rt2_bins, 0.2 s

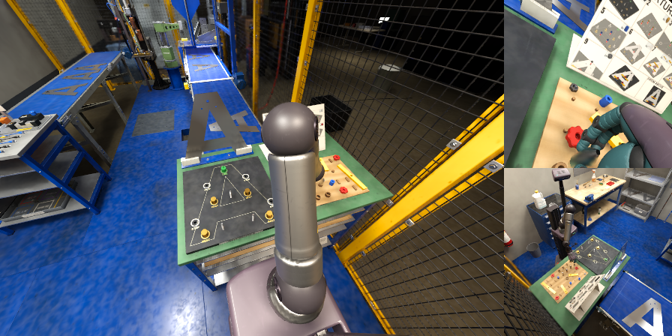R 462 -221 102, 0 0 -100, 96 -29 0, 11, tips 15 35 124, 23 62 125, 6 61 125, -10 41 57, -22 41 51. Base. Camera 19 129 758, 66 -20 -72, -29 -96 0

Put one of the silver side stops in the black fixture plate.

0 127 154 145 128 128 130 255 129 132 126 128 126 128 128 126 127 128 128 128 128 129 127 128 128 128
